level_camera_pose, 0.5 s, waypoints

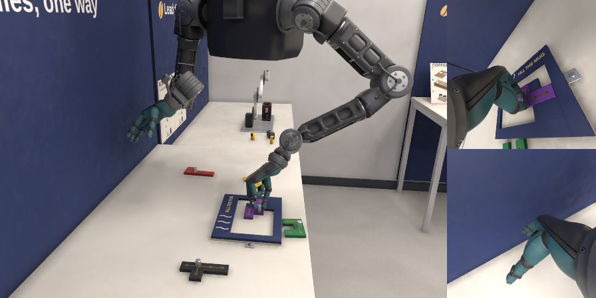R -268 352 1101, -40 67 -63, -69 24 69, 96, tips 15 -12 123, 21 106 124, 4 106 125, -13 107 122. L 109 557 1015, 3 94 -33, 99 1 13, 2, tips 15 -34 124, 16 -59 125, 6 -45 64, -10 -42 58. Base. Camera 589, 0 34 94, 100 1 0
R433588525460567437431524569096t500500500i500500500m500500500r500500500 L527639504503594467599501513002t500500500i500500500m500500500r500500500 B500500500

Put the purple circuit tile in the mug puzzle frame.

L527639504503594467599501513015t500508500i499491500m500502503r500501504
